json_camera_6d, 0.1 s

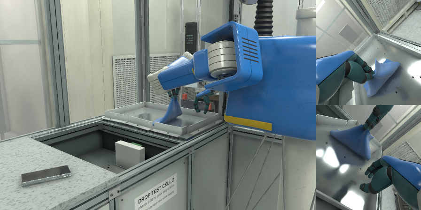R 243 32 1523, -3 97 25, -73 -19 66, 30, tips 15 24 125, 21 69 126, 4 69 126. L 89 -48 1493, 2 98 20, 75 12 -66, 0, tips 12 -41 124, 22 -47 125, 4 -49 126. Base. Camera 418, -1 -98 -21
{"right": {"position": [0.243, 0.032, 1.523], "rotation": [-0.683, 0.165, -0.711, -0.730, -0.193, 0.656], "gripper": 0.030, "thumb": [0.015, 0.024, 0.125], "index": [0.021, 0.069, 0.126], "middle": [0.004, 0.069, 0.126]}, "left": {"position": [0.089, -0.048, 1.493], "rotation": [0.666, -0.160, 0.729, 0.746, 0.120, -0.655], "gripper": 0.000, "thumb": [0.012, -0.041, 0.124], "index": [0.022, -0.047, 0.125], "middle": [0.004, -0.049, 0.126]}, "base": [0.000, 0.000, 0.000]}

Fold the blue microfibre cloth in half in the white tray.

{"right": {"position": [0.243, 0.032, 1.523], "rotation": [-0.683, 0.165, -0.711, -0.730, -0.193, 0.656], "gripper": 0.030, "thumb": [0.015, 0.024, 0.125], "index": [0.021, 0.069, 0.126], "middle": [0.004, 0.069, 0.126]}, "left": {"position": [0.088, -0.052, 1.493], "rotation": [0.632, -0.163, 0.757, 0.775, 0.130, -0.619], "gripper": 0.000, "thumb": [0.019, -0.074, 0.107], "index": [0.018, -0.026, 0.113], "middle": [0.006, -0.036, 0.119]}, "base": [0.000, 0.000, 0.000]}
